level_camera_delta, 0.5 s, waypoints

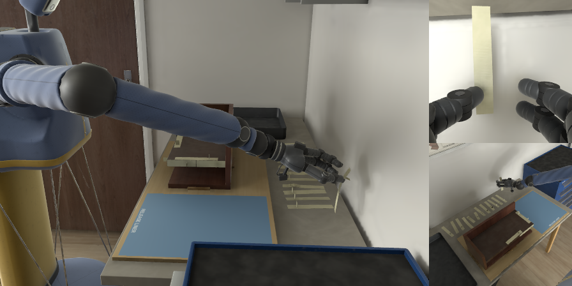R 365 500 1107, 94 35 -4, 8 -11 99, 40, tips 0 -32 177, 15 31 178, -15 31 178. Base. Camera 649, 0 34 94, 100 0 0

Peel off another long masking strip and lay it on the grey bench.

R500500500500500500499t500500500i500500500m500501500 B500500500
